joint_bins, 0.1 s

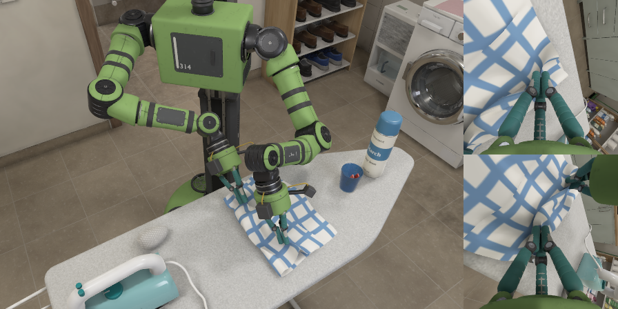R joints 83 -1 -107 102 -151 56 -11, 440 213 922, 51 56 -65, 43 49 76, 4. L joints 35 35 -25 105 18 -110 -22, 538 341 916, 34 37 -87, 58 65 50, 4. Torso joints 735. Camera 1092 338 1757, -69 -17 -71, -23 97 0

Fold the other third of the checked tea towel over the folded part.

128 134 127 126 129 121 124 0 132 124 125 121 126 130 128 1 128
